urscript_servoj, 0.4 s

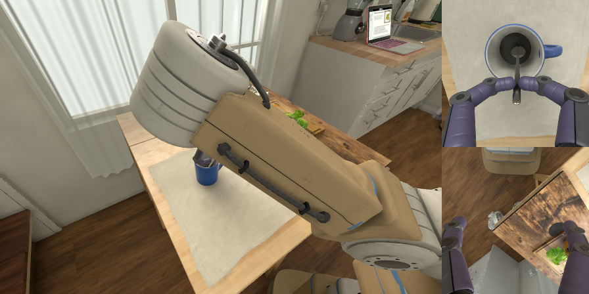R joints 153 -18 -127 52 75 106 -142, 281 40 354, 0 0 -100, 0 100 0, 126, tips 0 -74 146, 0 74 147. L joints 13 123 -19 113 -64 19 -113, 274 573 108, 8 9 -99, 71 -70 0, 3, tips 0 12 130, 0 -8 131. Torso joints 339. Camera -125 466 554, 72 14 -68, 21 -98 2
servoj([2.6642, -0.3202, -2.2127, 0.9106, 1.3126, 1.8510, -2.4710]) # right
rq_move(0) # right
set_thumb([0.000, -0.074, 0.146]) # right
set_index([0.000, 0.074, 0.147]) # right
servoj([0.2183, 2.1463, -0.3336, 1.9705, -1.1227, 0.3367, -1.9775]) # left
rq_move(250) # left
set_thumb([0.000, 0.012, 0.130]) # left
set_index([0.000, -0.008, 0.131]) # left
set_torso([0.339])

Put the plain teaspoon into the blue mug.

servoj([2.6648, -0.3196, -2.2131, 0.9115, 1.3139, 1.8505, -2.4702]) # right
servoj([0.2530, 2.2053, -0.3085, 1.9711, -1.1545, 0.4132, -1.9832]) # left
rq_move(169) # left
set_thumb([0.000, 0.032, 0.130]) # left
set_index([0.000, -0.031, 0.131]) # left
